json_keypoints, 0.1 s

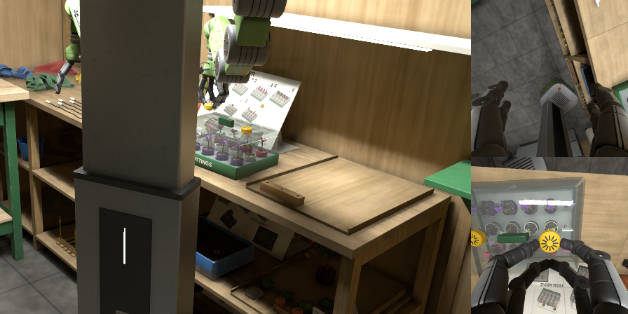R 556 76 1028, -1 -1 -100, 36 93 -1, 29, tips 18 -21 146, 18 23 146, -18 4 145, -18 -5 145. L 333 462 1064, 0 0 -100, 64 -77 0, 126, tips 18 74 147, 18 -74 147, -18 -74 147, -18 74 147. Base. Camera -1144 -560 1473, 90 29 -33, 33 -94 8
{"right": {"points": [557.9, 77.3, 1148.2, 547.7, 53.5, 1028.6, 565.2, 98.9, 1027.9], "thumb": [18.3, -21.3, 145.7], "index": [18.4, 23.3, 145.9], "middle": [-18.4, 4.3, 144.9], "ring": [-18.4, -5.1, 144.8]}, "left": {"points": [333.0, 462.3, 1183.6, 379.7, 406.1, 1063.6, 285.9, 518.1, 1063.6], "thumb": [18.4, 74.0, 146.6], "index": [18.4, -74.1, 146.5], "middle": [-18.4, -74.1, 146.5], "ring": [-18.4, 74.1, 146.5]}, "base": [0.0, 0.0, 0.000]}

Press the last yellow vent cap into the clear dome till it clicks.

{"right": {"points": [564.4, 89.4, 1147.2, 558.2, 73.8, 1027.2, 570.2, 105.3, 1027.3], "thumb": [18.3, 4.6, 133.8], "index": [18.4, -14.4, 127.9], "middle": [-18.4, -27.6, 122.0], "ring": [-18.4, 26.9, 122.8]}, "left": {"points": [332.8, 461.9, 1183.7, 379.5, 405.8, 1063.7, 285.8, 517.8, 1063.8]}}
